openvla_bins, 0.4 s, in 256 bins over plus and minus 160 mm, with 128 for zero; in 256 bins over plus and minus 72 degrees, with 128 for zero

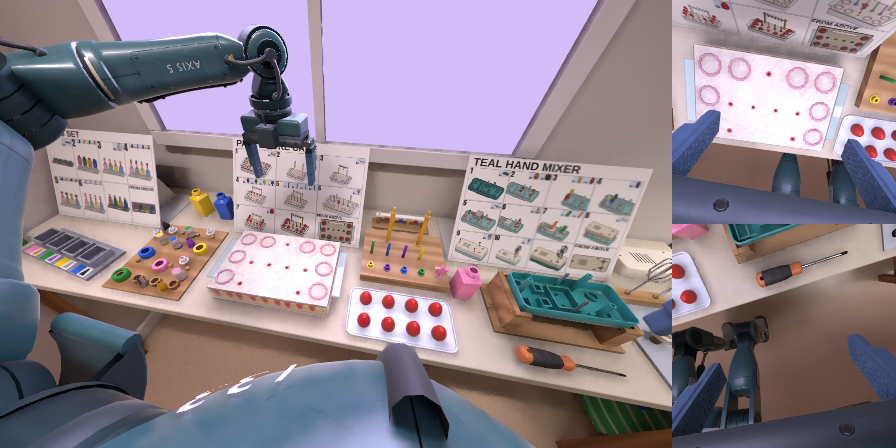R 416 118 234, 0 73 68, 97 17 -18, 110. L -110 -104 477, 0 73 68, 97 17 -18, 110. Base. Head 14 43. Camera 538, 0 -73 -68

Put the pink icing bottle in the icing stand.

128 128 128 128 128 128 255 128 128 128 128 128 128 255 144 91 128 128 128
